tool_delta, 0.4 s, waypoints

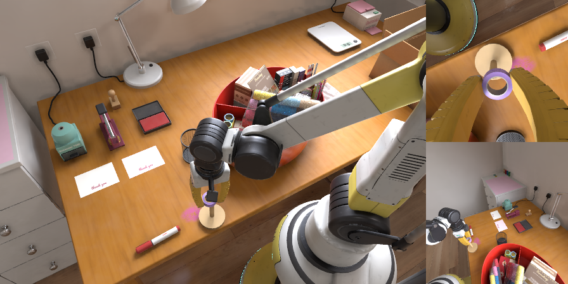R -12 752 393, -1 100 0, -97 -1 -26, 36. Camera 1617, 0 78 62, 100 0 0

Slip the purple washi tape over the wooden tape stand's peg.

R500492504501499503494
